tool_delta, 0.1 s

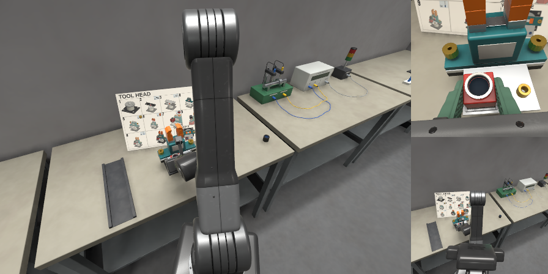R -128 616 520, -34 64 69, 90 0 44, 39. Base. Camera 736, 0 68 73, 100 0 0

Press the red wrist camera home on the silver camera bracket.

R503499496500500500461 B500500500
